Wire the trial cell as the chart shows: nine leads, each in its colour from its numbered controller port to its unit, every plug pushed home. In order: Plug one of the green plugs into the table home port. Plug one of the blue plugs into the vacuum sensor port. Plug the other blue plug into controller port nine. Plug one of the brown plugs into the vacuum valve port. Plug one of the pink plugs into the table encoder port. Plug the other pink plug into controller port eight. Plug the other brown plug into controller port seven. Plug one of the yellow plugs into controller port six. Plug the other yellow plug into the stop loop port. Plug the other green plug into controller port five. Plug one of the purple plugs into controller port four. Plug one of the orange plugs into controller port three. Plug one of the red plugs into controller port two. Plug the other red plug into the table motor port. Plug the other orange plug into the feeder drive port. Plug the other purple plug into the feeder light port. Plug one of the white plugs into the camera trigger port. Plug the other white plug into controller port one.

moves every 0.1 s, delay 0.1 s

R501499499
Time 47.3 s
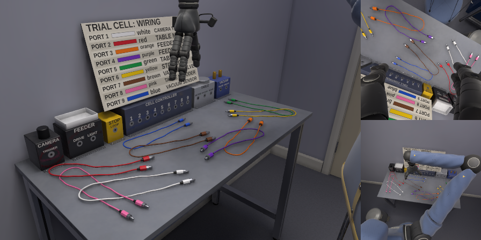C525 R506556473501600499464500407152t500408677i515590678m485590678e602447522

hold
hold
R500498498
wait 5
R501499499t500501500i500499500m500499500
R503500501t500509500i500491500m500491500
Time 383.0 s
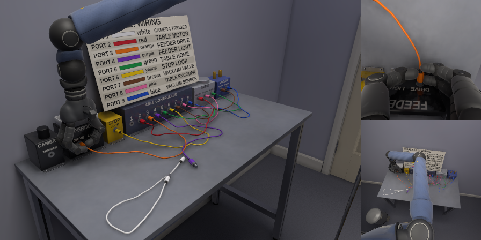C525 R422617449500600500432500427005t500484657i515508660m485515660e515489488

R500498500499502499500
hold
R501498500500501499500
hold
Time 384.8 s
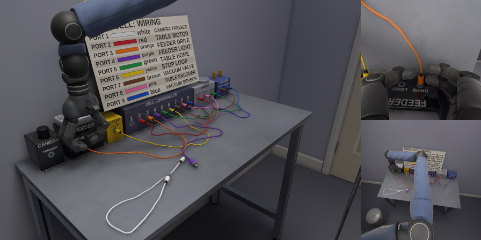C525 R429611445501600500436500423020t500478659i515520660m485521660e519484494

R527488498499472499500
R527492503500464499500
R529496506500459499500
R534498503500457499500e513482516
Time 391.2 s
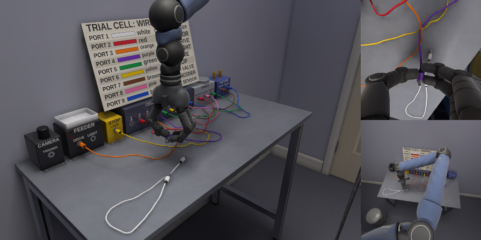C525 R491603443500600500588500453005t500485657i515510660m485514659e547471522

R480499503500532501500e497508498
R479498504500532501500e497507498
R479498503500532501500e495507496
R480499502500532500500
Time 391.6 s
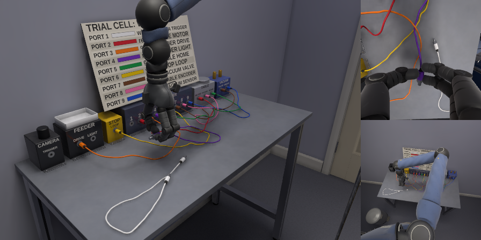C525 R482604445500600500555500417005t500485657i515510660m485514659e545474521

R479498503500532500500
R480499503501531501500
R480500503500532501500e494508496
R480500502498532501500
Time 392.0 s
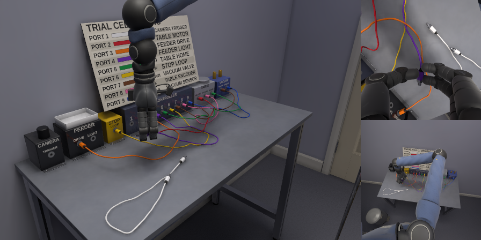C525 R473604447500600500509500400005t500485657i515510660m485514659e542477519

R479501502497532501500
R480502503497532501500
R474504503495537503500
R466508502493544505500e507523504
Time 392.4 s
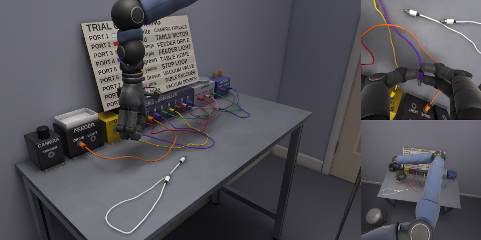C525 R462605448497600494458494409005t500485657i515510660m485514659e543484519

R463513501491534506500e509531504
R463516500491515508500
R467516501494503507500
R472513504496499506500
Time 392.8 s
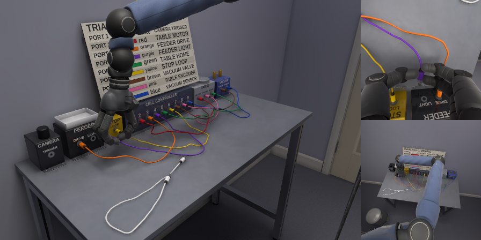C525 R445612449487598485433480429005t500485657i515510660m485514659e544495518

R478509507498499504500t500516491m500486493
R484505510
R489501508
R493500506
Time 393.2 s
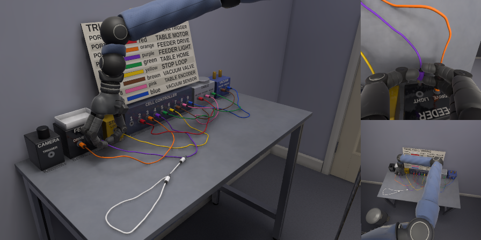C525 R437615453484597482434476429004t500485657i515510660m485514659e542498517

R495499504
R497499502
R498498501
R499498500
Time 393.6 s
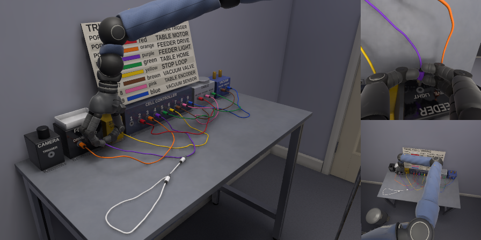C525 R436616455484597482434476429004t500485658i515510660m485514659e542498516

R499498500
hold
hold
hold
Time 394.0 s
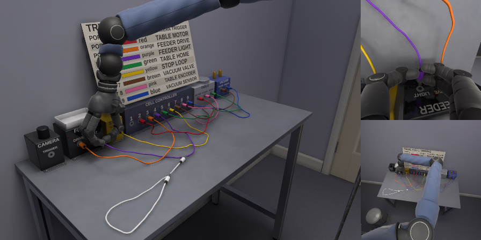C525 R435615455483597483434476429004t500485658i515509659m485514660e542498516

R500499499
R499500500501499502500
R497500501503498503500
R497500502
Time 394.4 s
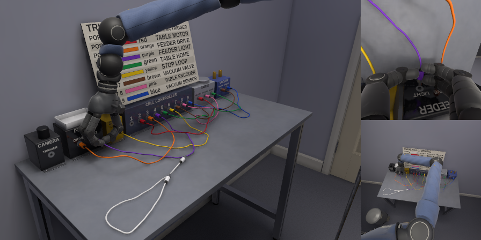C525 R434616455481597484436476427004t500485658i515509659m485514660e542498516

R497499502
R497499503
R496498503
R497498502
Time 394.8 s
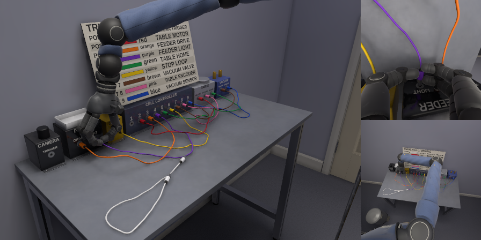C525 R432616457481597484436476427004t500485658i515509659m485514660e541498516

R497498503
R496498504
R495498504e498498498
R495498505
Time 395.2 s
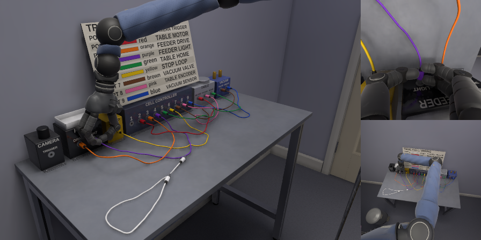C525 R431616458481597484436476427004t500485658i515509659m485514660e540497515

R494498506
R493498507
R493498506
R492498508
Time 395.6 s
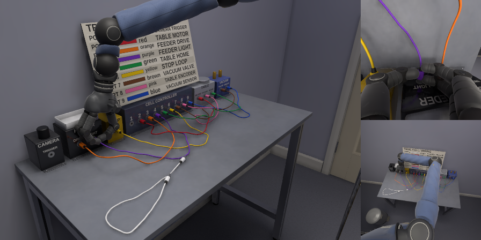C525 R430616459481597485437476426004t500485658i515509659m485513660e540497515

R501499499
hold
Rt500517490i500486493m500485493
R500498500
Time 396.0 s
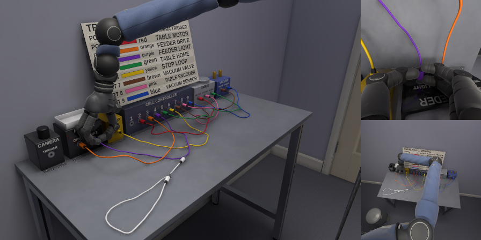C525 R430616459481597485436476427004t500485658i515509659m485514660e540497515

hold
hold
R501499500
hold
hold
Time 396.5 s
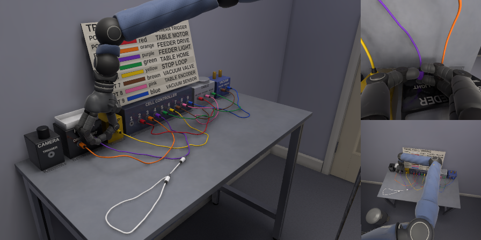C525 R430616459481597485436476427004t500485659i515509660m485513660e540497515

R501498499t500515490i500488493m500487493
Rt500507495i500496496m500494496
R501498499t500498499i500507499m500502499
Rt500494501i500510500m500505500
R501497498t500494501i500510501m500505500
R501496498t500495500i500506501m500505500
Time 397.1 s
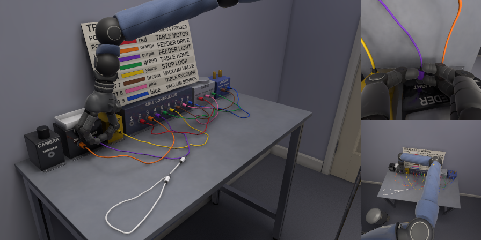C525 R431616459481597485436476427012t500482659i515516659m485517660e540497515

R503493498t500498499i500502500m500503500
R505490498m500501500
R508490495t500501500m500499500
R512491490500501500500
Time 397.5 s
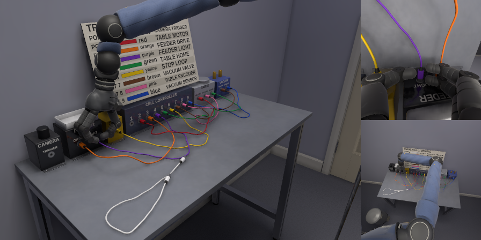C525 R432613458481597485436476427019t500479658i515519660m485520660e542496517

R519490486501504500500
R526487485501509499500e509495508
R530487491501515497500
R531490498501520496500
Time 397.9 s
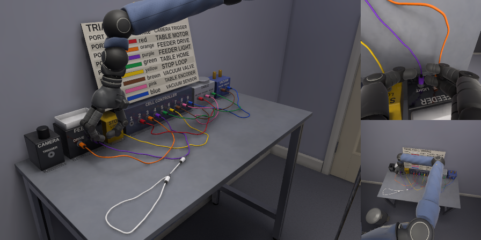C525 R441609453480597488429477434017t500480658i515519660m485519660e546494521

R534495501502525495500
R539498501502529494500
R546499497501531494500e510501507
R551499493500531494500e507489506
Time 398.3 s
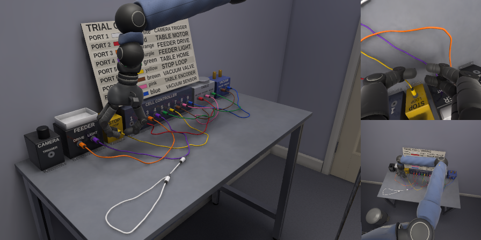C525 R458607454484599497407484466017t500480658i515519660m485519660e552494524

R554498490500531494500e503477505
R555499489499531493500e504480505
R555501490498530493500e509490507
R552502492498527494500e510489507
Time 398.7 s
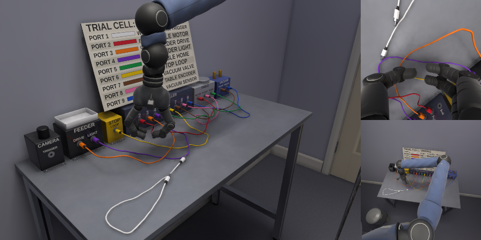C525 R481607451492600502401492513017t500480659i515519660m485519660e555487527

R548506492498522495500e511494507
R541508492498517496500e513502508
R530510494498511497500e512510506
R520509496499506498500
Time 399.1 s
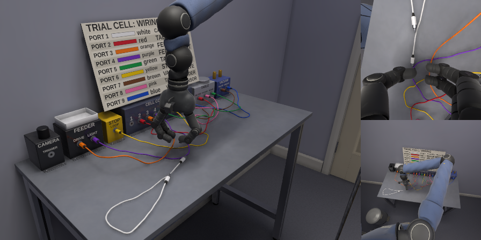C525 R501610448498600500410498543017t500480659i515519660m485519660e560487530

R510505498
R505503498
hold
hold
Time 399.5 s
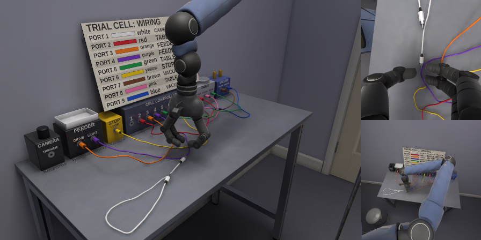C525 R505613448499600500411499546017t500480659i515519660m485519660e561488531

hold
R496507491500498500500i500499500
R492514484501496499500
R492517484501497499500
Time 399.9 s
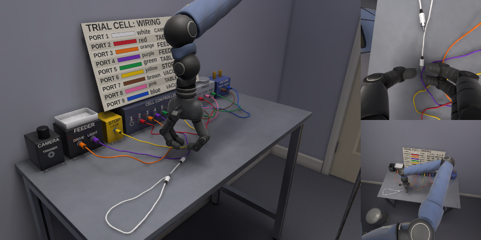C525 R503616444500600500410500543017t500480659i515519660m485519660e556491528

R495516489500498500500
R499514494
R500510499
R501508499e501504500
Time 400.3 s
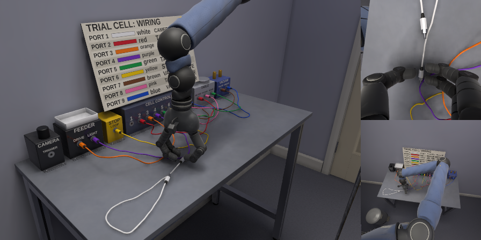C525 R502623442501600500409500541017t500480659i515518660m485519660e554495526

R501505498
R503501497
R507499496
R510499495
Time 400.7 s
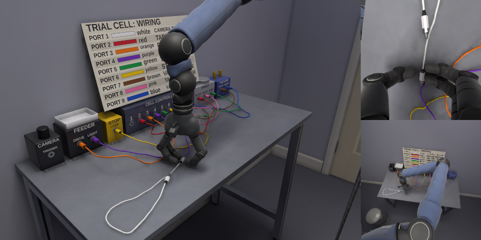C525 R503625441500600500409500541017t500480659i515518660m485519660e554496526

R510499494
R508499495
R505498496
R503498498
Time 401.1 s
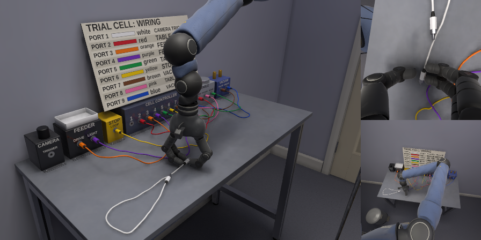C525 R506625439500600500409500541017t500480659i515518660m485519660e554497526

hold
R499499502
R497500504
R498501503
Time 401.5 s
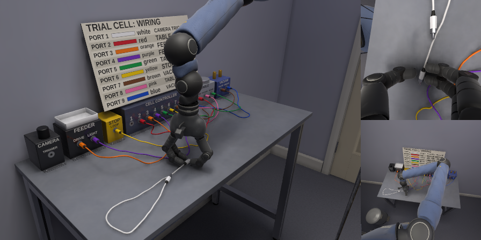C525 R506625441500600500409500541017t500480659i515518660m485519660e555497526

R500501500
R501501499
hold
hold
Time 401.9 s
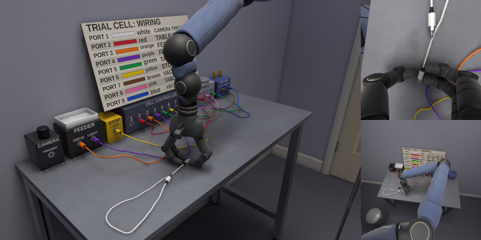C525 R506626441500600500409500541017t500480659i515518660m485519660e555497526

hold
R499499498t500505500i500495500m500495500
R498499498501499500500
Ri500495500m500495500
Rt500504500i500495500m500495500
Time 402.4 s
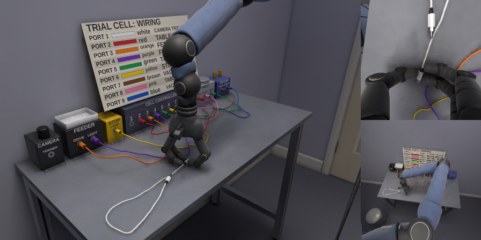C525 R505626441500600501409500541008t500484659i515514660m485515660e554497526

Ri500495500m500495500
Rt500498500i500495500m500500499
Rt500503498i500497498m500497498
R500499499t500510494i500492495m500491495
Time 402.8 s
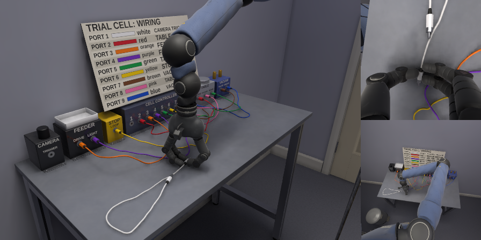C525 R505626441500600501409500541006t500484659i515511661m485513660e554497526

Rt500517490i500488492m500487493
Rt500517490i500487492m500486493
R501497499t500515491
R501495499t500516490
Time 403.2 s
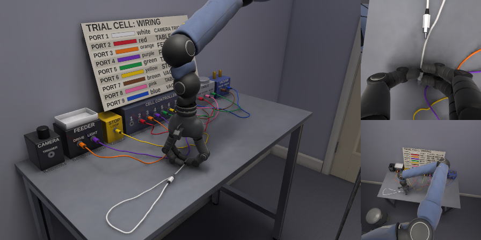C525 R505625441500600501409500541002t500487658i515510660m485512660e554497526

R500493499i500487492m500485492
R499490499
R497484498e501490503
R493478498e499486502
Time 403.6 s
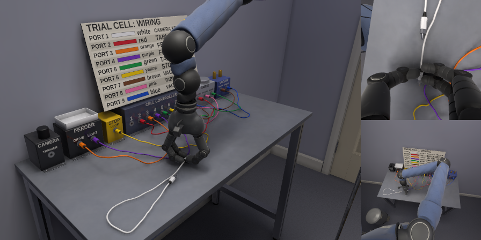C525 R504621441500600501409500541002t500487659i515509659m485511660e554494526

R484473498500498500500e495483499
R474471498500495500500e490482495
R463473496500485500500e482480489
R453477493500475500500
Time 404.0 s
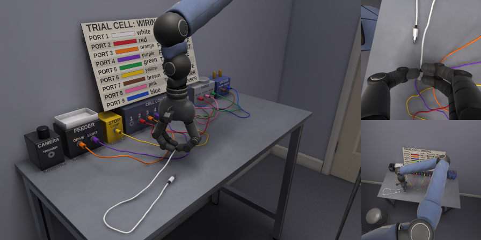C525 R493610440500600500405500530001t500487659i515509659m485511660e549486523

R447483490501471499500
R445488487501469500500
R445493485500468500500
R445495485500468500500e465490467
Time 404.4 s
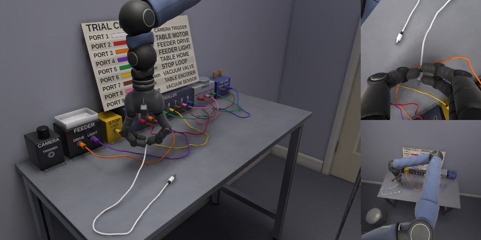C525 R469605435501600500401501483001t500487659i515509659m485511660e534481511

R446497485501469501500e465489465
R445497484501469501500
R445499484500469501500
R445502484500472501500e468496458
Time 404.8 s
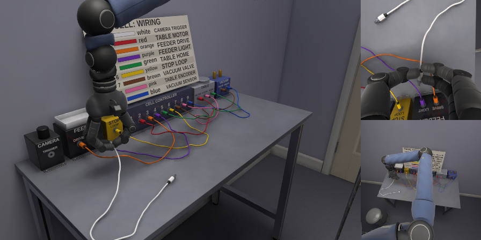C525 R444604429501600500420501440001t500487659i515508659m485512660e519477494

R448509485500482501500
R450514485501492501500
R458519489
R465519495
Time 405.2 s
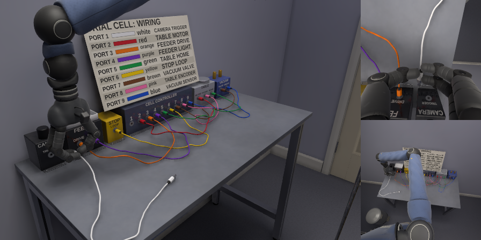C525 R422611423501600500432501427001t500487659i515508659m485512660e506481475

R474514503500500502500
R481508509e493508485
R487503511
R492500507
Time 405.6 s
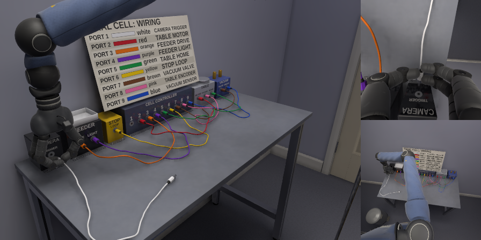C525 R412615426500600500432500426001t500487659i515508659m485512660e503484467

R496499504
R497499503
hold
R500499501
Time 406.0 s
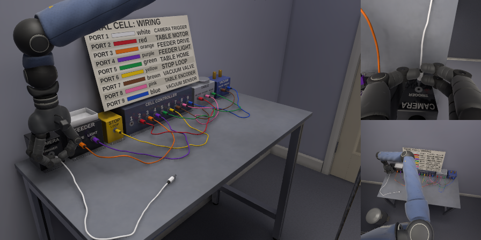C525 R410615428500600500432500427001t500487659i515508659m485512660e503484467

R500499500
hold
hold
hold
R501499500501498501500
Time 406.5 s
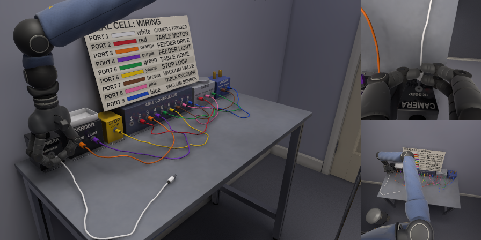C525 R410616428500600500432500427001t500487659i515508659m485512660e503484467

R501500502503494503500
R500500503503493503500
R497499503
R496499502
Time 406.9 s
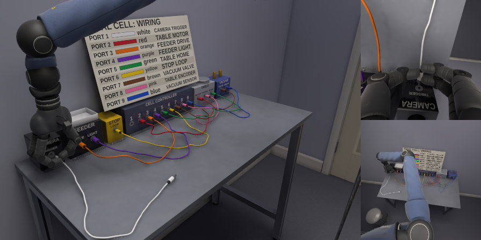C525 R410616429496600503438500422001t500487659i515508659m485512660e503483468

R497499502
R497499503
R497498503
R497498503
